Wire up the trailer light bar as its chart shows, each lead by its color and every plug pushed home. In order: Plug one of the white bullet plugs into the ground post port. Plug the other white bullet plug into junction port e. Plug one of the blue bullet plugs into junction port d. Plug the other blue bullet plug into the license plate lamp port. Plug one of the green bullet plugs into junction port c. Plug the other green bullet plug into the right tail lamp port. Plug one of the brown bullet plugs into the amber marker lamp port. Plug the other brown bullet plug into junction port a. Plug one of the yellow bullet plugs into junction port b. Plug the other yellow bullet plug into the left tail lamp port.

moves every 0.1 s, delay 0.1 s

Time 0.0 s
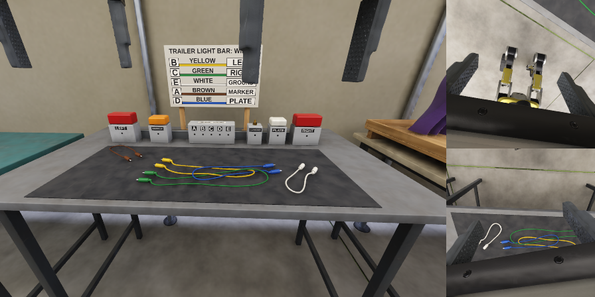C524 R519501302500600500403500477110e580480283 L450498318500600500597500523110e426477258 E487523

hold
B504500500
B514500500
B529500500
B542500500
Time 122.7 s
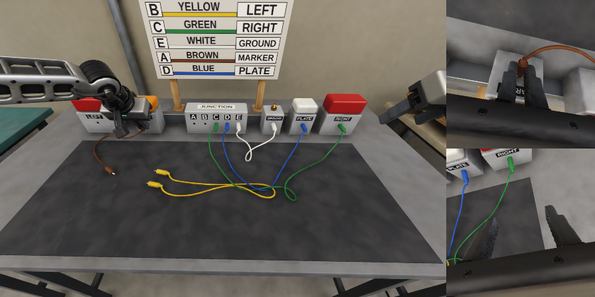C543 R594555335501586550600500498066e627524246 L435585371501588548400500502012e394516289 E500543

hold
hold
L501501500
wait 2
L501500500500500499500
L500500501
hold
L500500502
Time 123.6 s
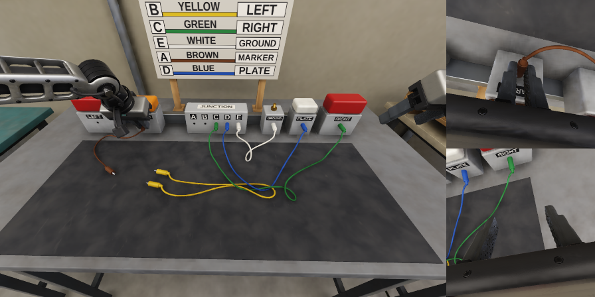C543 R594555335501586550600500498066e627524246 L435585371501588548400500502012e394516289 E500543

L500500503
L500500504
L500500504
L500500504
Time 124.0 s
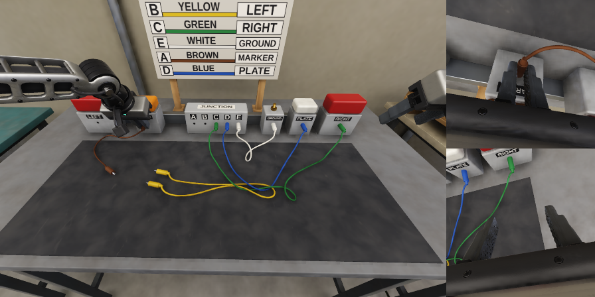C543 R594555335501586551600500498066e627524246 L435585371501588547400500502012e394516289 E500543

hold
L500501505
hold
L500501506
hold
L500501506
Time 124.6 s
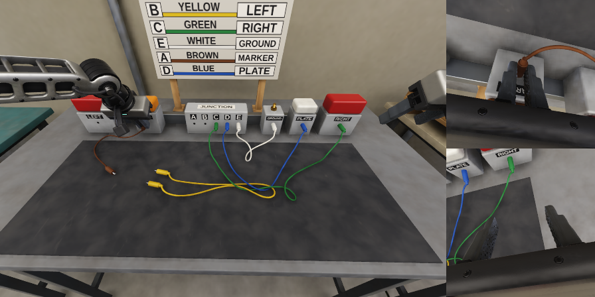C543 R594555335501586551600500498066e627524246 L435585372501588547400501502012e395517290 E500543

L500501506
L500501506
L500501506
hold
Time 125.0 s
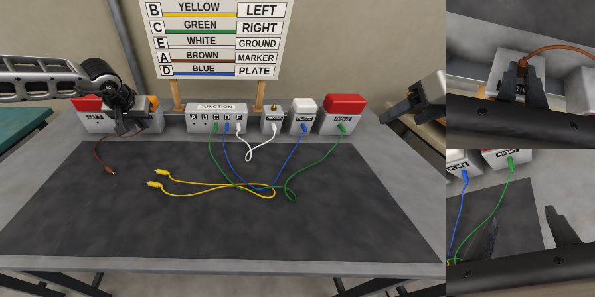C543 R594555335501586551600500498066e627524246 L435585373501588547400501502012e395517290 E500543

L500501506
hold
L500501507
hold
L500501508
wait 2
L500501505
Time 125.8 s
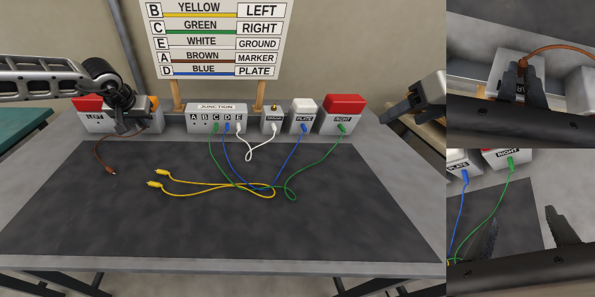C543 R594555335501586551600500498066e627524246 L435585373501589546400500502012e396517291 E500543

L500501503
L500501501
L500501499
L500501498
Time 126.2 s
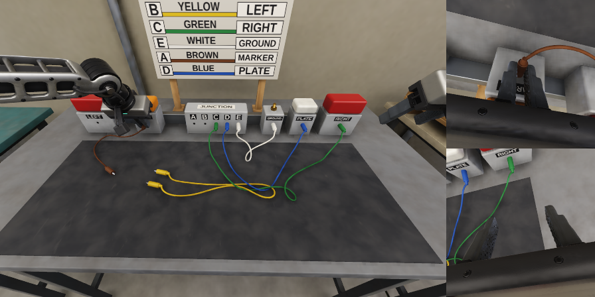C543 R594555335501586550600500498066e627524246 L435585373501588548400500502012e395517289 E500543

hold
L500500498500500500500
hold
hold
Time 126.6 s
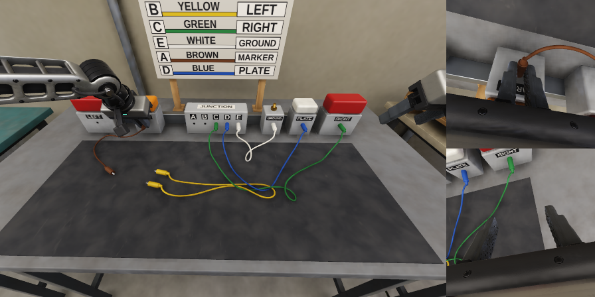C543 R594555335501586550600500498066e627524246 L435585372501587549400501502012e394517289 E500543

hold
hold
L500500500500500500500
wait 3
L500500498500500500514
L500500496500500501512
